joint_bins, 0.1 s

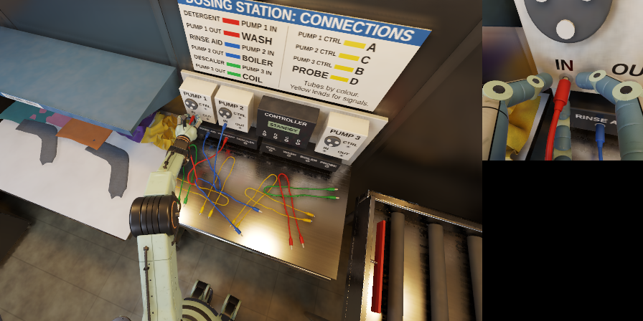R joints -28 42 82 24 -28 104, 735 345 1082, 92 29 -26, 10 -82 -56, 29, tips 0 -21 147, 20 13 147, -19 11 147. Torso joints 280. Base. Camera 199 -141 1909, 44 20 -88, 38 -93 -2

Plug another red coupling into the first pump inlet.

128 128 128 128 128 128 51 128 128 128 126 126 128 128 128 128 128 128 128 128
